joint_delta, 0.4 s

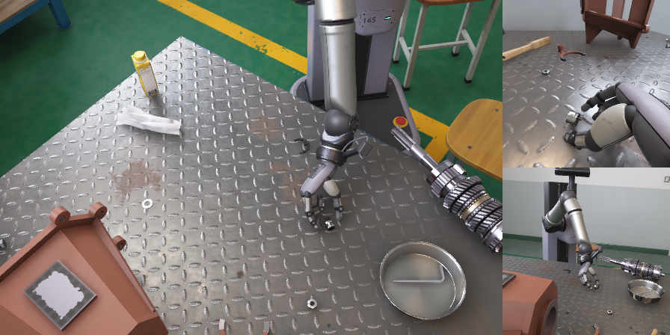R joints 134 0 -1 101 52 30 30, 634 -217 15, 70 21 -68, 29 -96 0, 23, tips 13 15 105, 13 64 105, 6 37 62, -8 34 55. Torso joints 448. Camera 1156 -351 930, -59 -1 -80, 9 99 -8

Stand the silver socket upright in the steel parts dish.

R500500500500500500500483t500514498i500486498m500500500r500500499
